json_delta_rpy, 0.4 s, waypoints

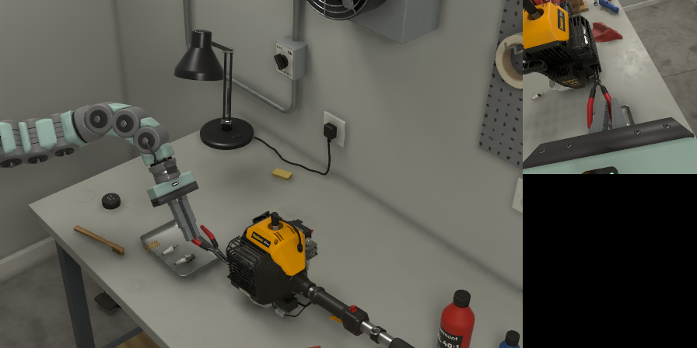R 521 412 118, 61 -7 -79, -10 -99 1, 9. Base. Camera 1712 -519 1379, -58 57 -58, 70 71 -1

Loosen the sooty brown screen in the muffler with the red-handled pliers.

{"arm": {"position": {"x": 0.5, "y": -1.0, "z": -2.0}, "rotation": {"roll": 9.4, "pitch": -1.2, "yaw": -1.0}, "grip": 0.00}, "base": {"forward": 0.0, "left": 0.5, "turn_left": 0.0}}
